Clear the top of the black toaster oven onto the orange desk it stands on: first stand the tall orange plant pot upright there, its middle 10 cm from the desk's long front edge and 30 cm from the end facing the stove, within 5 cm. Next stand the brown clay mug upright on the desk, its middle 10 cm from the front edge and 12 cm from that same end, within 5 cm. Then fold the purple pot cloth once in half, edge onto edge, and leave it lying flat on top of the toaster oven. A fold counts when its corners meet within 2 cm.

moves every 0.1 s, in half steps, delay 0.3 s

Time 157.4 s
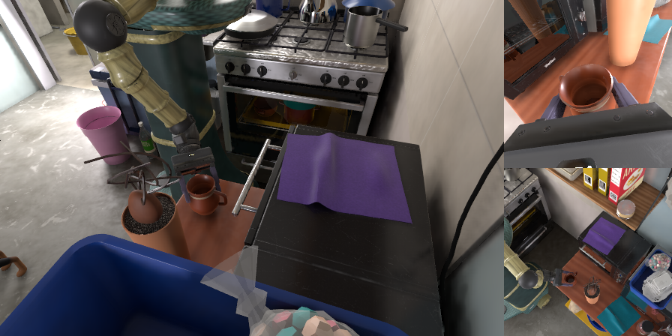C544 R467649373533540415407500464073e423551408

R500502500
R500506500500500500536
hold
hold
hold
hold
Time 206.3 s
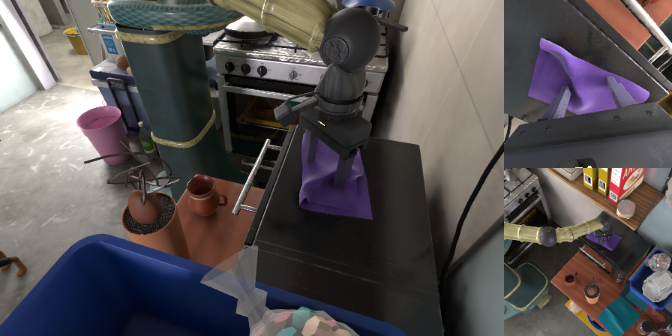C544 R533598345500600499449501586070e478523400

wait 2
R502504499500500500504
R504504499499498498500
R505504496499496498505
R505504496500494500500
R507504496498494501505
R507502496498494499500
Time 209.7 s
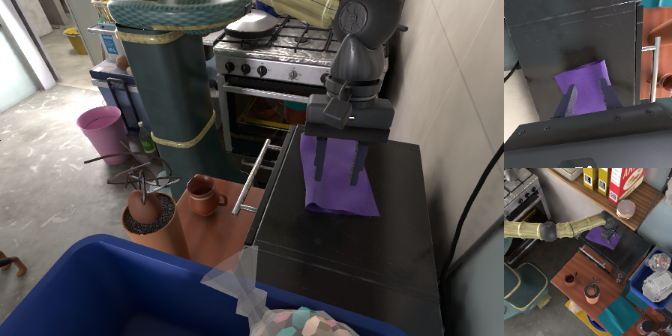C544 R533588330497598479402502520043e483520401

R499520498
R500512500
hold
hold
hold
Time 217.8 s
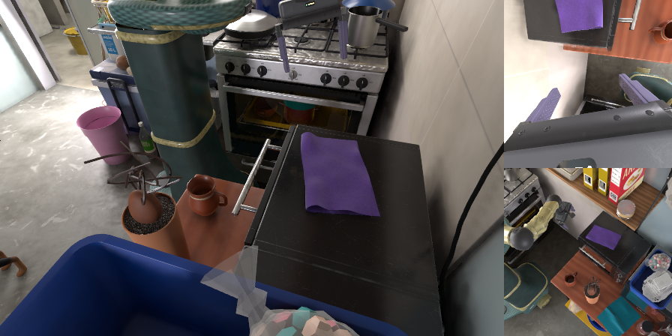C544 R535571400521596480402520497110e450485410

done
